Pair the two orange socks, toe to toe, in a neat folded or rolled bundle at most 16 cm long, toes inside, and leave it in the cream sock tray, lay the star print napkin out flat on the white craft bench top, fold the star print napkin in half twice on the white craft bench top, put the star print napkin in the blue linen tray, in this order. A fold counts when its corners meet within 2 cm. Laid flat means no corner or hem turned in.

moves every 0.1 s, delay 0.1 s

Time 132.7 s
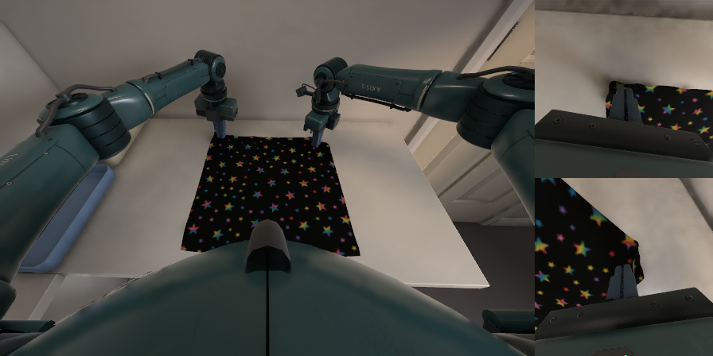C551 R539606371504600505561494579002e582536311 L462605382495600501598506481002e433545313 E500552

hold
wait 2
R500503500 L500502500
R500505500 L500504500
R500506500 L500505501
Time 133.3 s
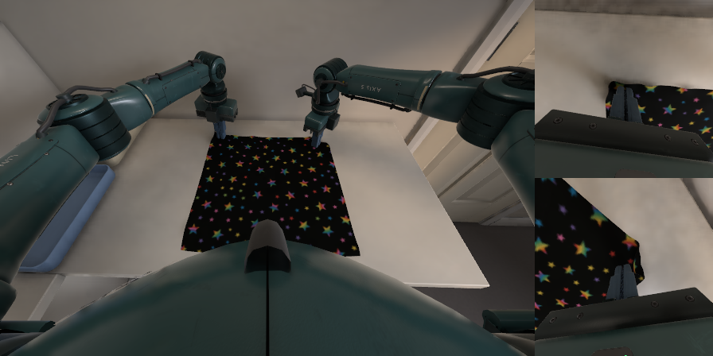C551 R538606371504600505561494579002e582536311 L462606382495600501598506480002e433545313 E500552

R499505500 L500505501
R499503500
hold
hold
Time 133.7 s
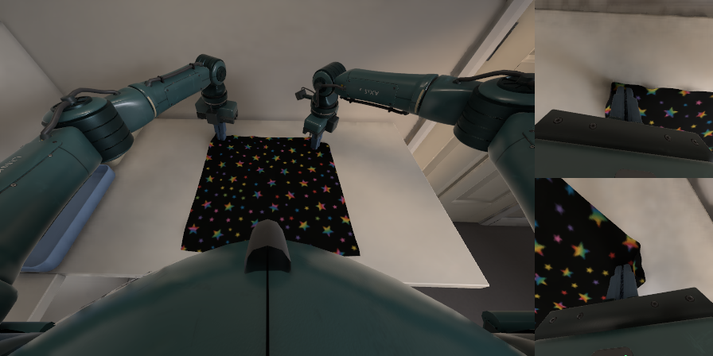C551 R538608372504600505561494579002e581537311 L462608382495600501598506480002e433546314 E500552

hold
R502502503500500500518 L498501500500500500512
R504501506 L496501501
R504501505 L496501501
hold
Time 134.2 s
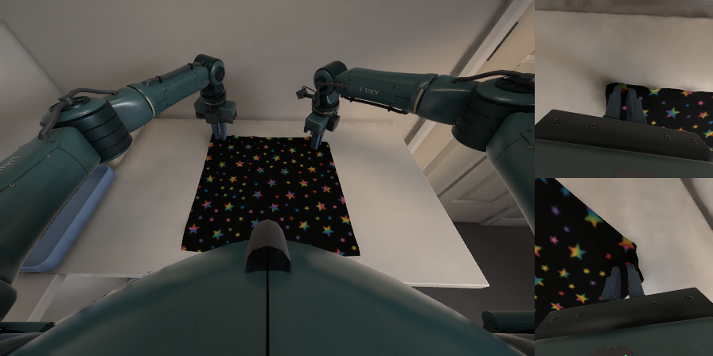C551 R539608373504600505561494579018e581538311 L461608382495600502598506480014e433546313 E500552

hold
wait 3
R503502503500500500517 L497501501499500500511
R505502506 L495501501
R505502506 L496501501
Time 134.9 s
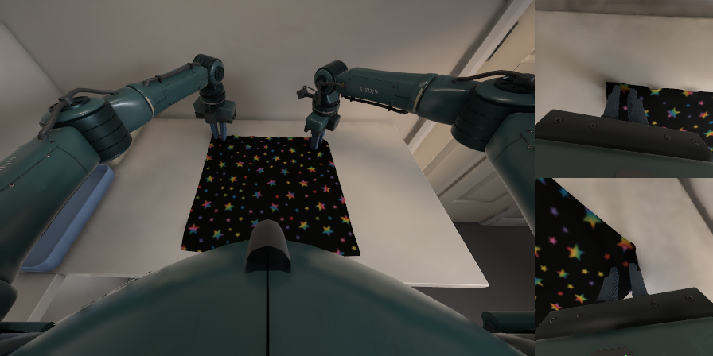C551 R540608374504600505561494579023e581538311 L461608382495600501598505480019e433546313 E500552

R502502502
hold
hold
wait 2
R503502503500500500517 L497501501500500501511
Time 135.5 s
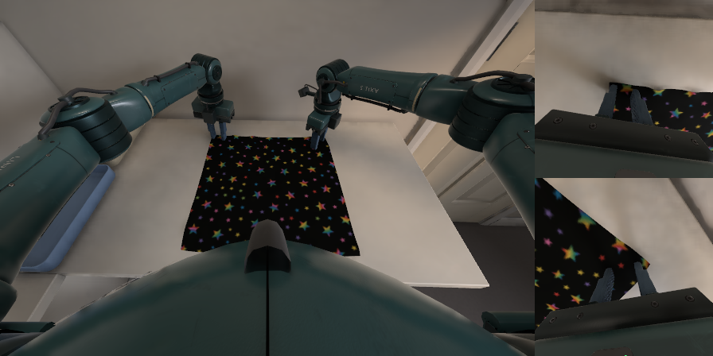C551 R541608375503600505561494579037e580538312 L460608382495600501598505480025e433546313 E500552

R506502506 L495502501
R505502505
R502502502 L499502500500500500500
L500502500
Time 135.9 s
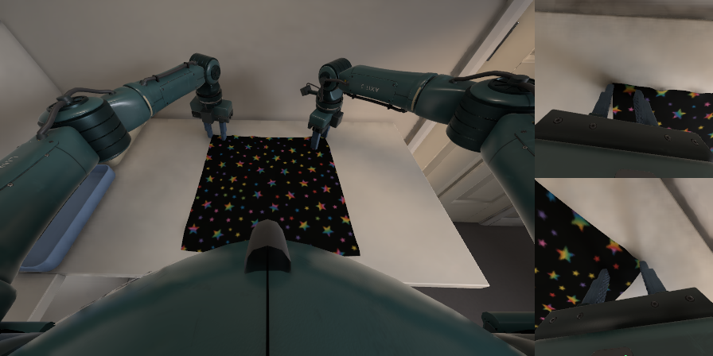C551 R542608377503600505561494579054e579538312 L458607383494600501598506480036e432546313 E500552

hold
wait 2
R500494500 L500494500
R500487500 L500485500500500500500
R500480500500500500500 L500479500e495487501
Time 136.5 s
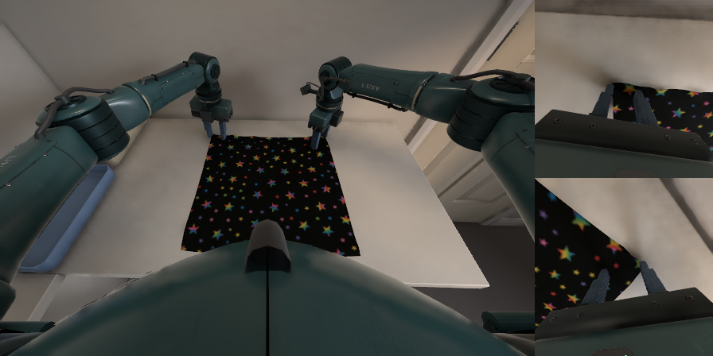C551 R542606376503600505561494579054e579538311 L458606382494600501598506480036e432546313 E500552

R499478499499500501500 L500478499500500499500
R499477499498500502500 L500478498500500498500
R500478499498500502500 L500478497499500497500
R500478499498500501500 L499479495499500497500
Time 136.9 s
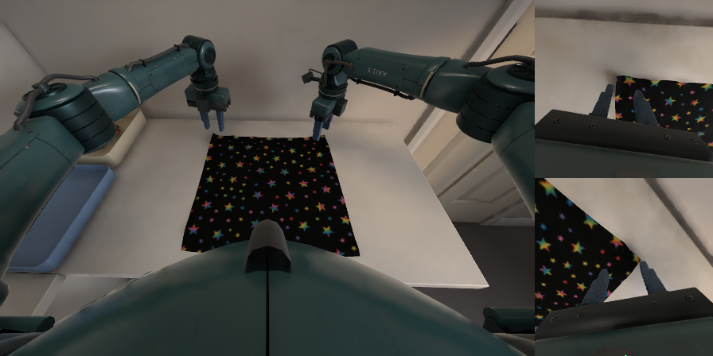C551 R542597376502600503561497579054e580534311 L458597382497600501598503480036e429541313 E500552

R499481499498500501500 L500481496
R498488500 L499489497500500498500
hold
hold
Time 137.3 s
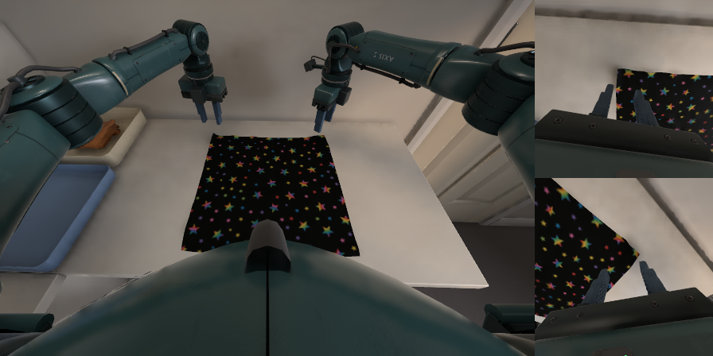C551 R541591376500600501561499579054e580531312 L458590380500600501598500480036e425538313 E500552

hold
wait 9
L501500500
hold
hold
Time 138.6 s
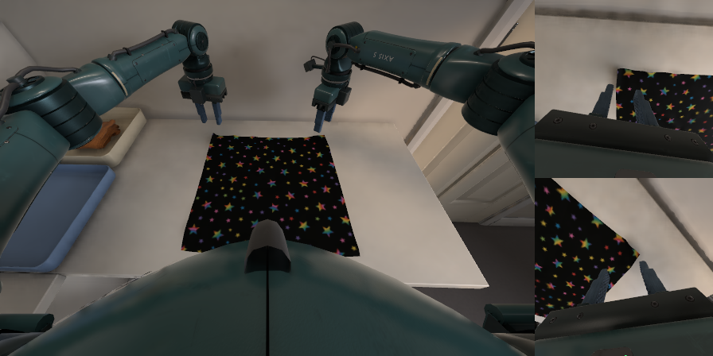C551 R541591376500600501561499579054e580531312 L458591380500600500598500480036e425539313 E500552

hold
R502503503499501500480 L499501502500505500503
R505506506499503500500 L498501505500511500500
R505508508500504500500 L498503506500514500495
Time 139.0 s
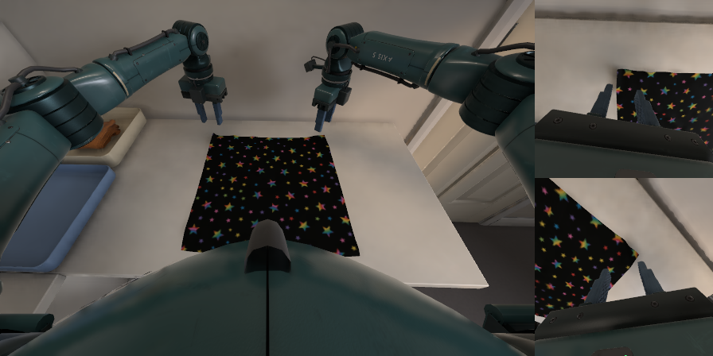C551 R542592377500600500562500579044e580531312 L458591381500600500597500475039e425539313 E500552

R504508507501504500500 L499504505500515500500
R504509506500504500500 L498506505500516501500
R504510506500504500500 L497507505500516501500
R503511505500504500500 L498509504500516500500
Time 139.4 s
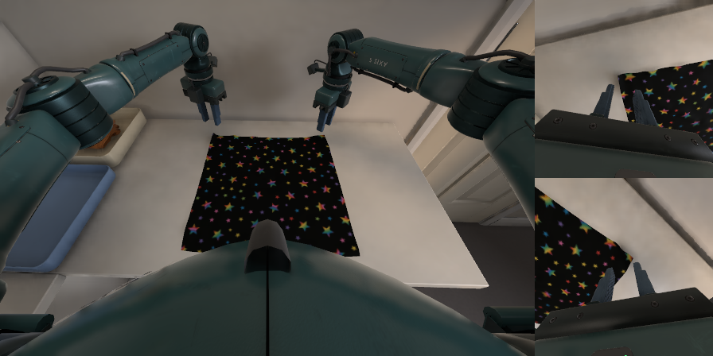C551 R544595380500600500566500575034e577533312 L457593383500600500589501454034e429539314 E500552

R502511503500504500500 L498510502500516500500
R501511502 L499510501500516500500
R501511501 L500510502500515500500
R500511500500501500500 L500512502500511500500
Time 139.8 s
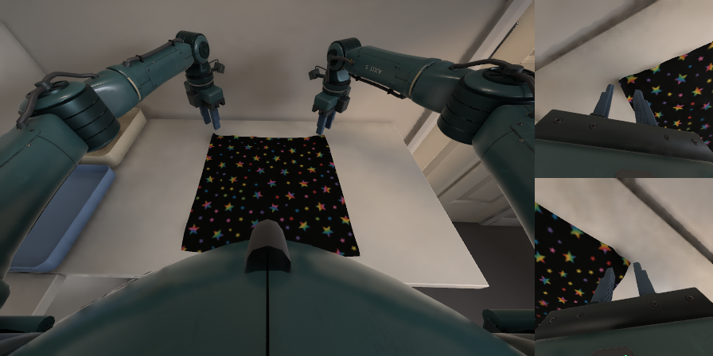C551 R545600381500600500570500572034e575536313 L456597384500600500575500434034e430541314 E500552

R500511500 L500514501500507500500
R500511500 L499517500
R500510500 L500518500500501500500
R500507500 L500512500
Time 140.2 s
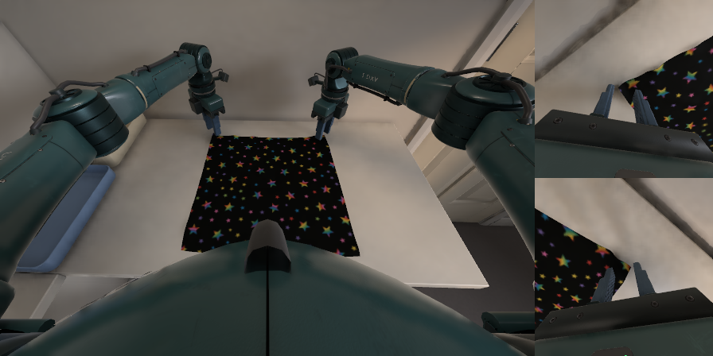C551 R545605381500600500570500571034e574538313 L456603385500600500569500428034e432543314 E500552

hold
hold
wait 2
R500501500 L501502500
R500503501 L501504499
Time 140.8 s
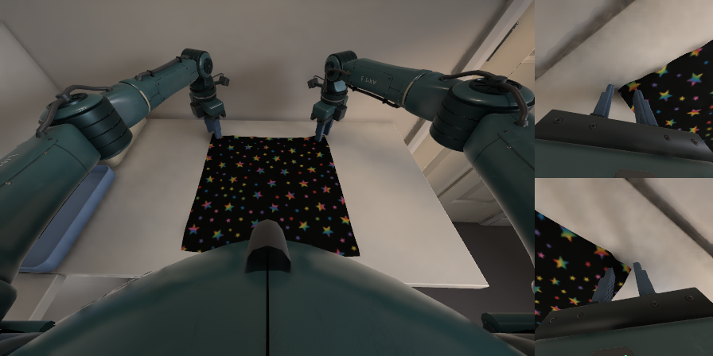C551 R545606381500600500570500571034e574539313 L456606385500600500569500428034e433545314 E500552

R500505501 L501505499
R500506500 L501505499
R500505499 L501505499
R500505499 L501505499
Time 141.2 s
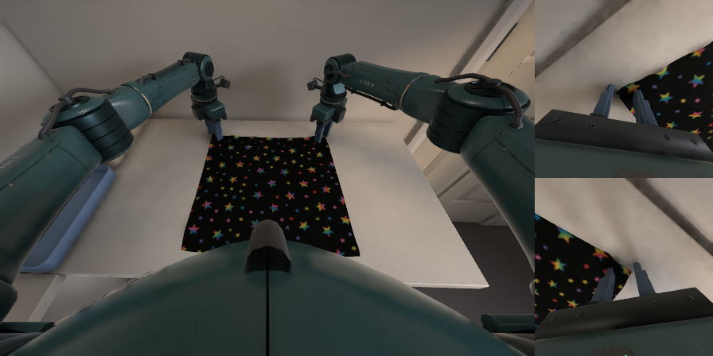C551 R545608381500600500570500571034e573540313 L457608384500600500569500428034e433546313 E500552

L500504500
hold
hold
R499502499500500500491 L501502498500500500491
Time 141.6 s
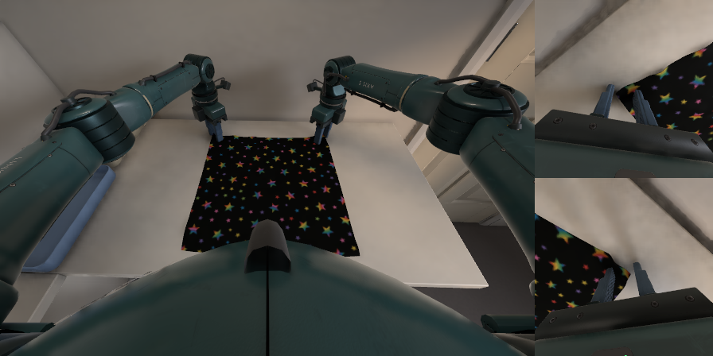C551 R545609381500600500570500571034e573541313 L457608384500600500569500428034e434546314 E500552

R498502498 L502502497e494498500
R498501498 L501502498
hold
hold
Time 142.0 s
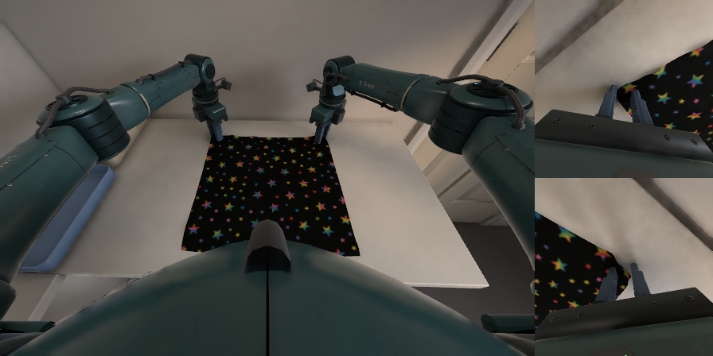C551 R544608380500600500570500571025e574540313 L458608384500600500569500428025e432545313 E500552

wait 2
R498502499500500500490 L501502498500500500490
R497502498 L502502497
R498501498 L501502498
hold
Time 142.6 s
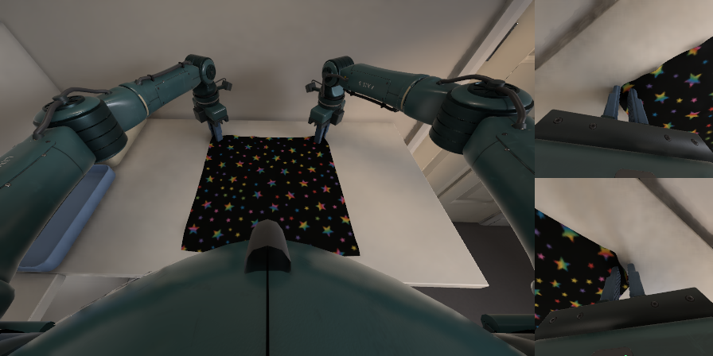C551 R543608380500600500570500571015e575540313 L458608383500600500569500428015e431546313 E500552

hold
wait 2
R499501499500500500494 L501502499500500500492
R498501498 L501502498500500501492
R498501499500500499494 L501502498500500501497
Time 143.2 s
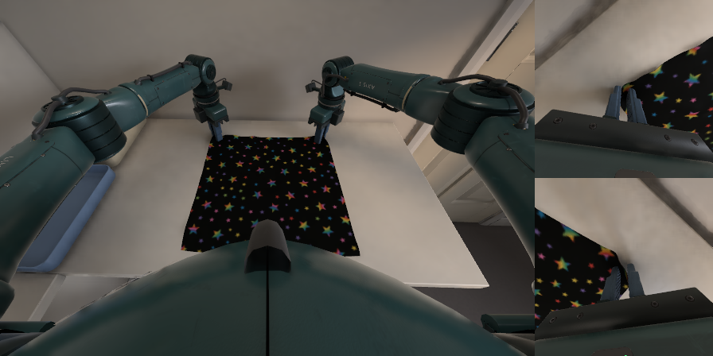C551 R543608379500600500570500571010e575540313 L459608382500600500569500428008e431546313 E500552

L500502500500500500500
R500501501500500500500
hold
hold
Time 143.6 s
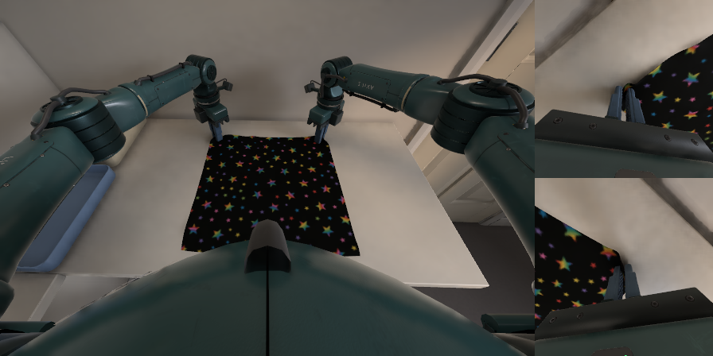C551 R543608379500600500570499571006e575540313 L459608382500600500569501427008e430546313 E500552

hold
R499501499500500500495 L501502499500500500495
R498501498 L501502498
L501502498
hold
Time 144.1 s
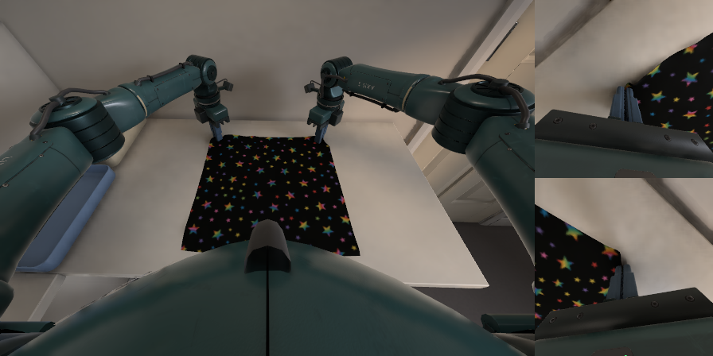C551 R542608379500600501570500571002e575540313 L459608382500600501569501427002e430546313 E500552

hold
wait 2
R500493499500498500500 L500493499499502500500
R499485498500496500500 L500485498499504500500
R500479498500495500500 L500479497500505500500
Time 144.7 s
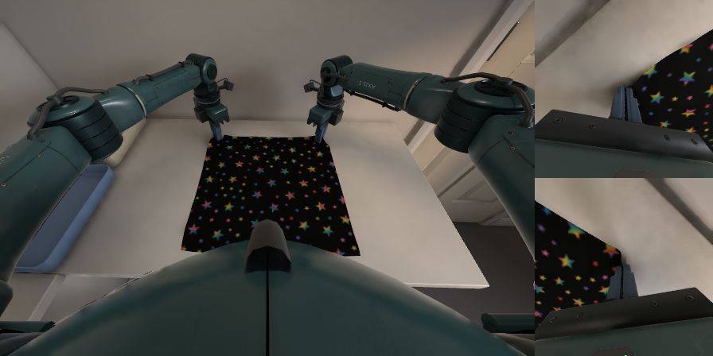C551 R542607378500600500569499572002e576539312 L459606381500600500567500426002e429545313 E500552

R500479498500495500500 L500479496501505500500
R501480497500494500500e506485499 L500481494501506500500
R500480495500493499500 L500480493501508501500
R500480492501491499500 L500479490501509501500
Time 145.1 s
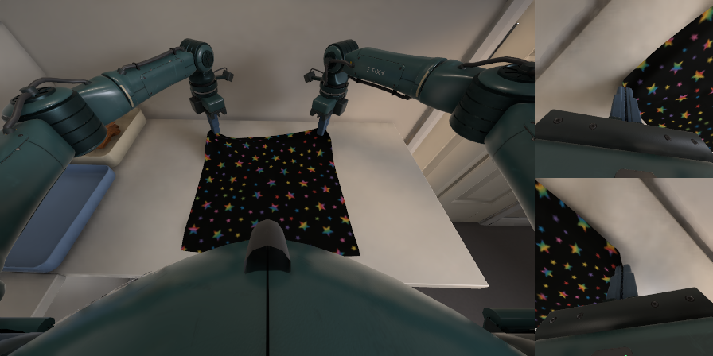C551 R542598377500600501563499578002e578535312 L459598379500600501561501421002e425542312 E500552

R501481489501490499500 L499480488501510501500
R502481488502490499500 L499480486501510501500
R501483486502490499500 L500481484501510501500
R501484484501490499500 L500484484502511501500
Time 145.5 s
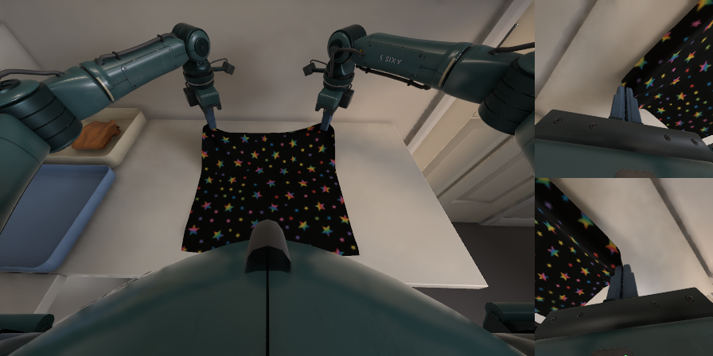C551 R543590372502600504551496586002e584529310 L459589374498600504548504413002e418539311 E500552

R501485484501490499500 L499486484502511501500
R501487484502490499500 L500487485502511501500
R500489484502489499500 L500488485502511501500
R500489485503489499500 L500489485502512500500
